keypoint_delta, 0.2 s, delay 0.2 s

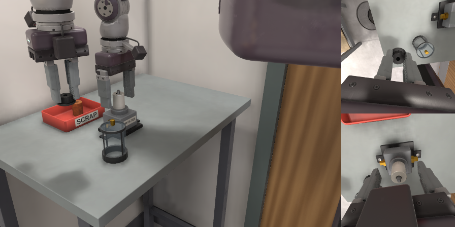R -132 297 744, 0 100 0, 53 0 85, 80. L -202 217 561, 0 100 0, 81 0 58, 25. Base. Camera 389, 0 42 91, 100 -1 0

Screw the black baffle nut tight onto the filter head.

R503459503 L500500500480500485520500514
